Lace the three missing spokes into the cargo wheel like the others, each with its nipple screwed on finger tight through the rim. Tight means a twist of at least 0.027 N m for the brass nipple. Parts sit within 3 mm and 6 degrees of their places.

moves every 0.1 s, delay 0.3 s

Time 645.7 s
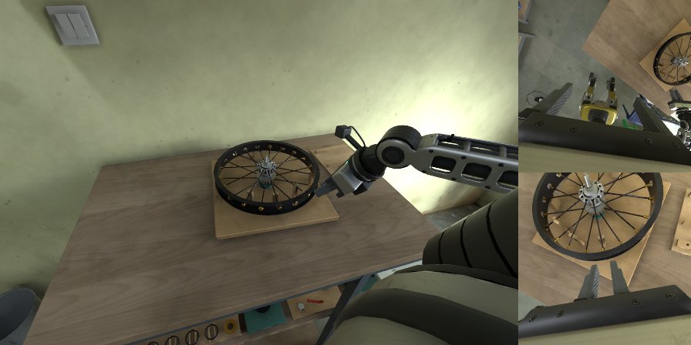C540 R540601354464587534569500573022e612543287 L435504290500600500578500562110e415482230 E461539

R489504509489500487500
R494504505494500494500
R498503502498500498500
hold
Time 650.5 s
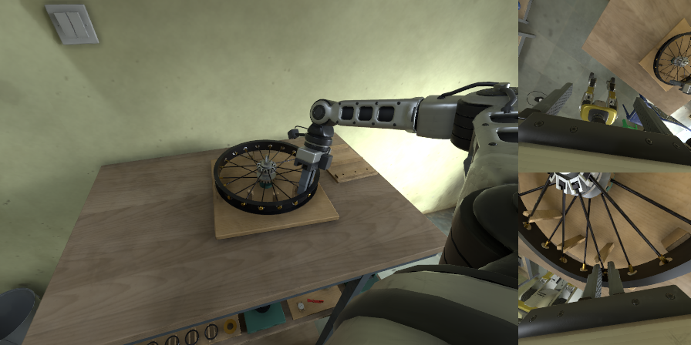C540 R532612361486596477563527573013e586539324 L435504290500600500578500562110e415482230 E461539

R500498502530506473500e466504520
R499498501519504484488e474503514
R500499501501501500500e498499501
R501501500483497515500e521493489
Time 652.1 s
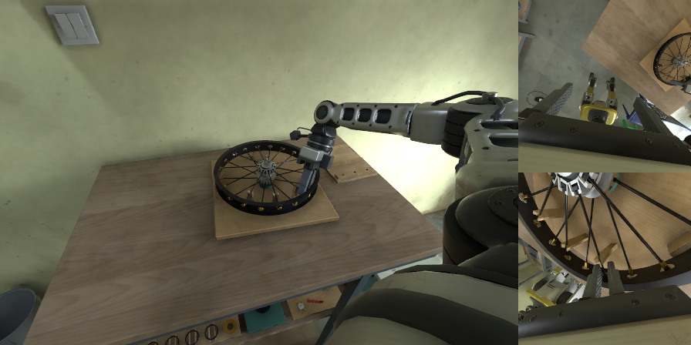C540 R531612361477591466558541570012e585543325 L435504290500600500578500562110e414483230 E461539

R502499503537508467500e472506518
R501497502530506474500e469508518
R500499501520504483500
R500499501509502492500
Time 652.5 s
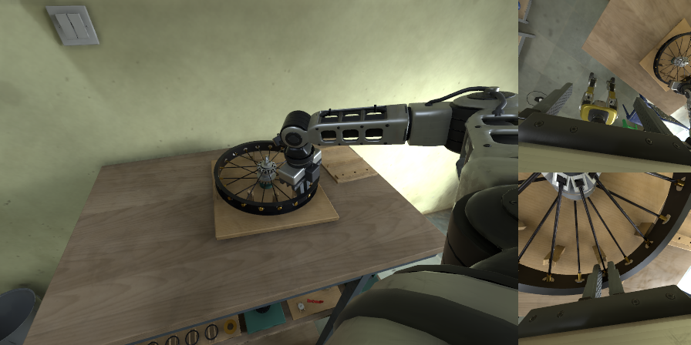C540 R532612362526595518568469566012e585541325 L435504290500600500578500562110e415482230 E461539

hold
hold
hold
hold
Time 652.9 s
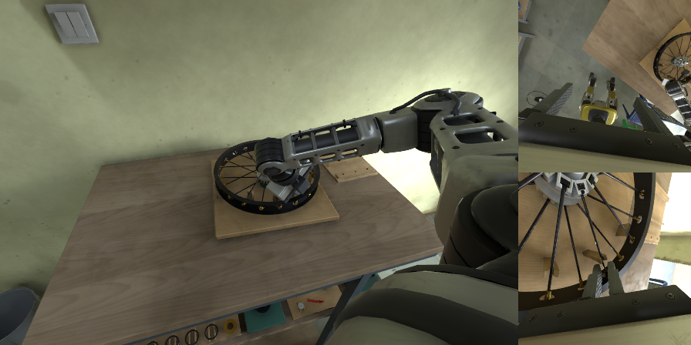C540 R532611363546580538561440552012e575543331 L435504290500600500578500562110e415482230 E461539

R500501500491498508488
R500501499481496517500
R499502497471494526500
R499502497464493532500
R499501497461493535500
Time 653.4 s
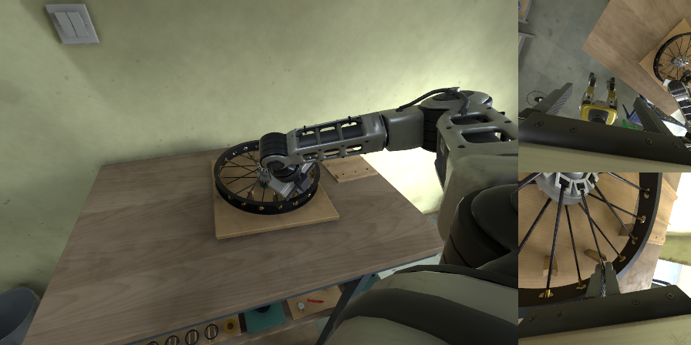C540 R532611362539587531565450558005e577542330 L435504290500600500578500562110e415482230 E461539

R499500497462493535500e503509496
R499499497468494531500e493516503
R499500498474495525514
R500500499489498511508
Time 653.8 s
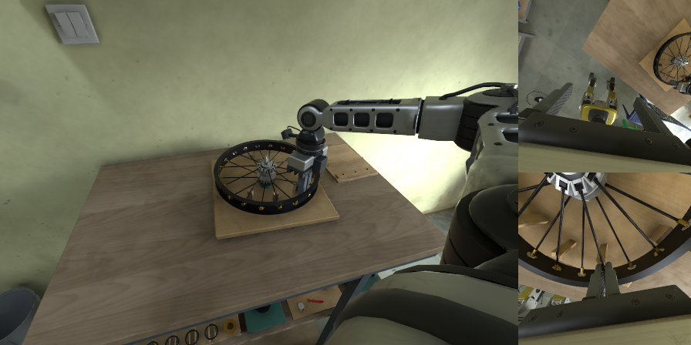C540 R531611362492598483565518573004e587539323 L435504290500600500578500562110e415482230 E461539

R500501500507501494500
R501501500521504479500
R502501500530506470500
R502500501536507467504
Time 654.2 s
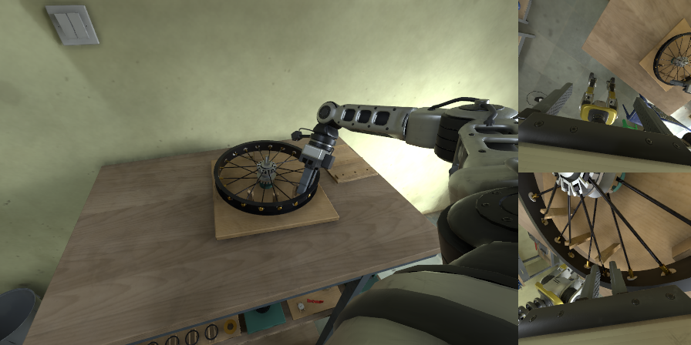C540 R531611361467584456551555566018e584545325 L435504290500600500578500562110e415482229 E461539

R502501502538508465500
R502500503537508467500
R501498502530506473500
R499500501519504483488e477510512
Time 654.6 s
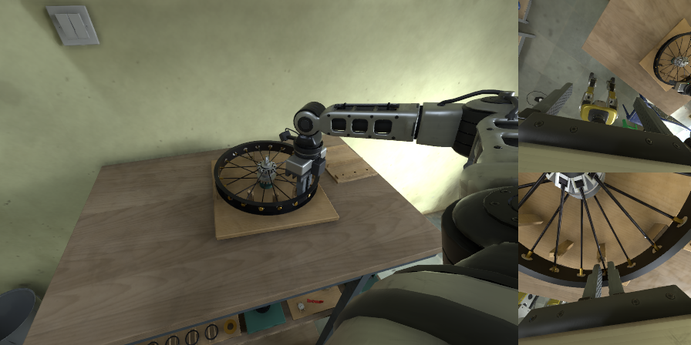C540 R532612362510599503569490572013e588542323 L435504290500600500578500562110e415482230 E461539

R500501501500501499500
R500502500483497515500
R500503498469494527500
R500503497462493534500
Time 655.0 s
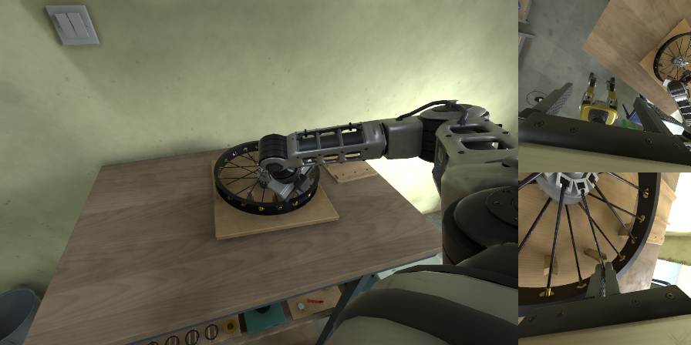C540 R532611362543583535563445555005e578547329 L435504290500600500578500562110e415482230 E461539

R499502497462493536500e515499489
R499501498464493535500e500510499
R499500498469493530500
R499500499477495522514
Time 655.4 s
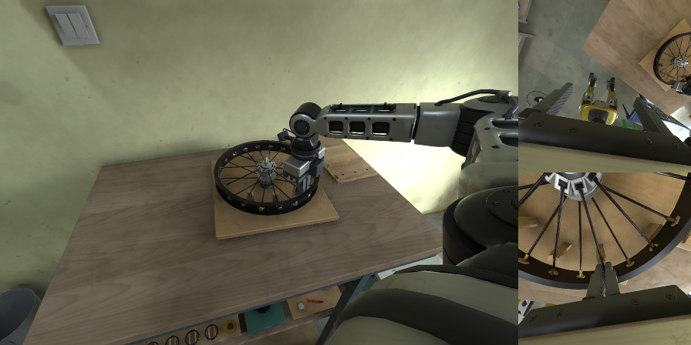C540 R532611362509600501569493572004e587542323 L435504290500600500578500562110e415482230 E461539

R499501499493499507508
R500501500510502491500
R502501501523504477500
R502501501532506469500
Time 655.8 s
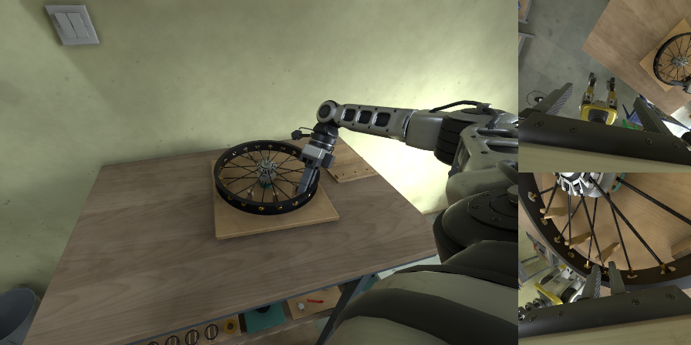C540 R531611361467583456551555566018e584547324 L435504290500600500578500562110e415482229 E461539

R502501502537507466500
R503500503538508465500
R502498503536508468500
R501498502530506474500
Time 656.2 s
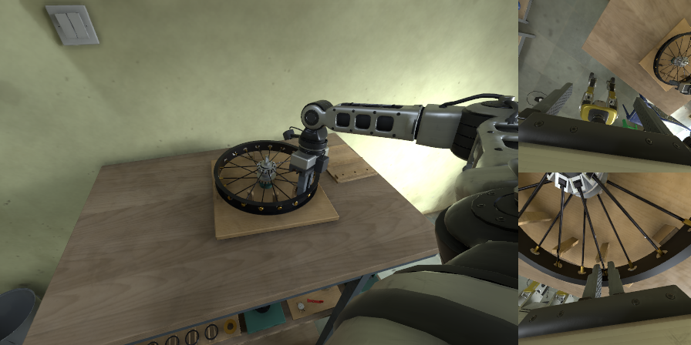C540 R532612361500600491567507574012e588543322 L435504290500600500578500562110e415482230 E461539

R500500501516503486488
R499501501497500503500
R499503499480496518500
R500504498467494529500
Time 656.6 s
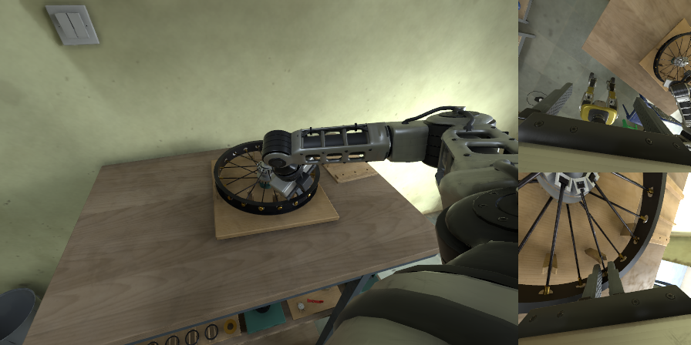C540 R532612362542584534563446556011e580549327 L435504290500600500578500562110e415482230 E461539

R499503497462493534500
R499502498462492535500
R499500498464493534500
R499500499470494528500
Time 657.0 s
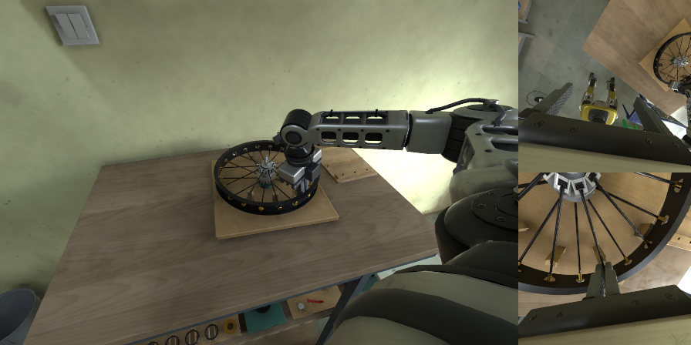C540 R532612362519597512569478569004e585545324 L435504290500600500578500562110e415482230 E461539

R500499499480496520514
R500500500497499504508
R501501501513503488500
R501501501526505475500
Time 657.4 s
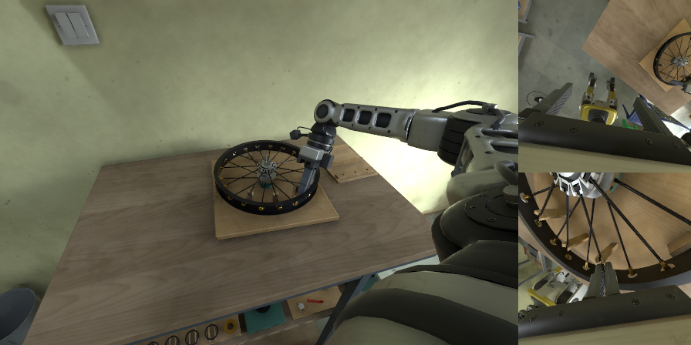C540 R531611361473588462555547569004e585547324 L435504290500600500578500562110e415482230 E461539

R502502501533506468500
R502501502537507466500
R502500503539508465500
R501498503535508469500
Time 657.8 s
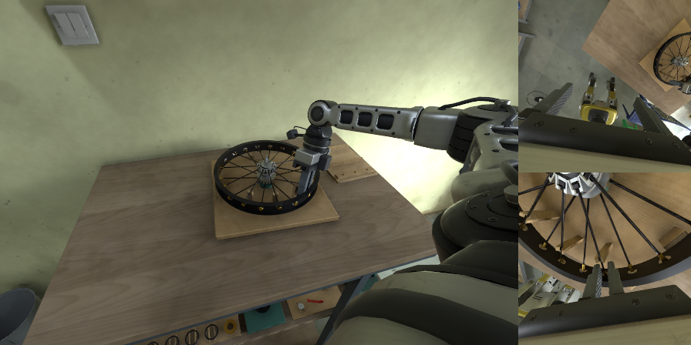C540 R531612361490598480564522574012e587545323 L435504290500600500578500562110e415482230 E461539

R501498502528506476488
R500500501512503489500
R499500500494499506500
R499502499477495520500
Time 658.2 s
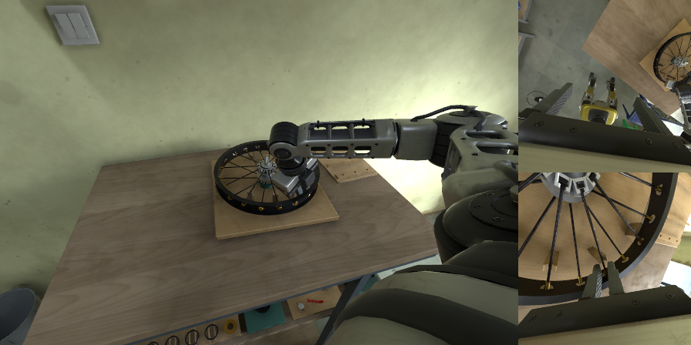C540 R532612362537588529565453559012e582548326 L435504290500600500578500562110e415482230 E461539

R499503498466493530500
R498502498462493535500
R498500498462493536500
R498499498465493533500
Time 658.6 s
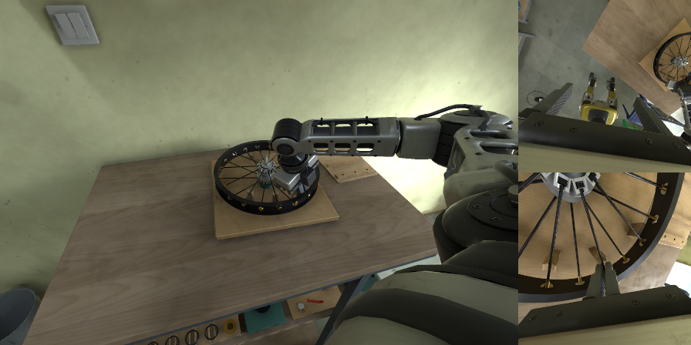C540 R532612362524596516568472567004e583548325 L435504290500600500578500562110e415482230 E461539

R498498499472494527500
R499498500480496520500e484511508
R499499500490498510500
hold
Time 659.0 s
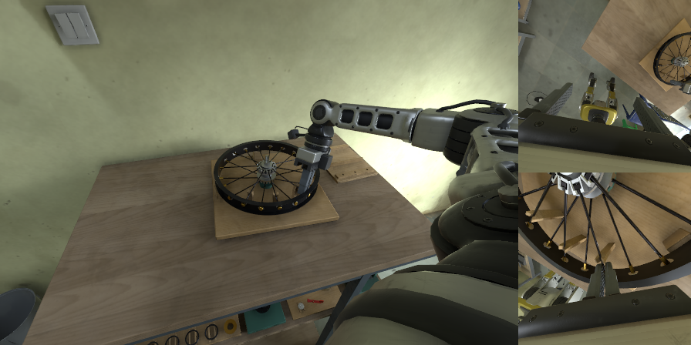C540 R531611361475590464557544570004e587546323 L435504290500600500578500562110e415482230 E461539

hold
R501500500509502492514
R501501501518504483508
R502501501527506475500
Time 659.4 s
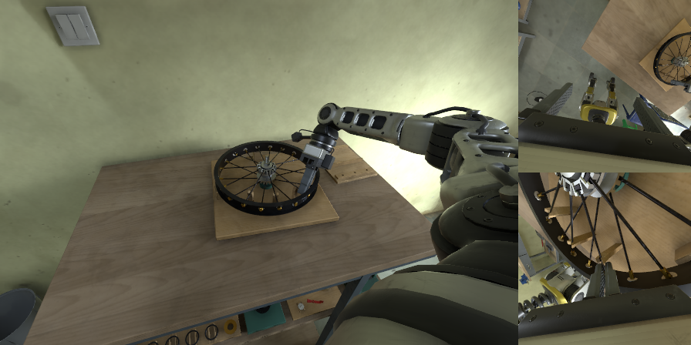C540 R531612361465580452548560565004e582550325 L435505290500600500578500562110e415482229 E461539

R502501501533507469500
R502501502536507466500
R502500503538508464500
R502498504535507468500
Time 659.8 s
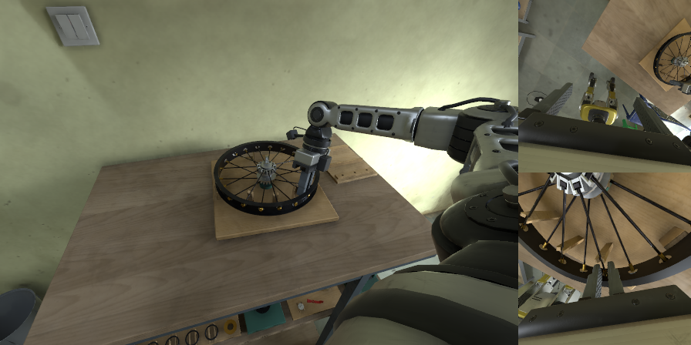C540 R531612361489598481565521573012e587545322 L435505290500600500578500562110e415482230 E461539

R500497503528506476488
R500499501512503490500
R500501500494499506500
R500502499477495520500
